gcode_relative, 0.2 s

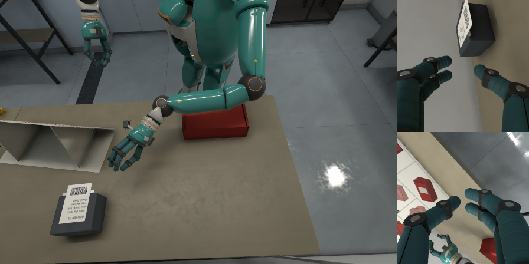R 468 -125 969, 39 25 -88, -91 1 -41, 6, tips 0 -12 145, 12 11 147, -12 11 147. L 678 282 920, 95 11 -28, -27 -3 -96, 30, tips 0 24 145, 12 -23 147, -12 -23 147. Base. Camera 657 631 1491, -35 -37 -86, -68 73 -4

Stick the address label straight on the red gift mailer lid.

T2 G91 G1 X15.1 Y-6.1 Z-8.4 A0.0 B0.0 C0.0 S30.2
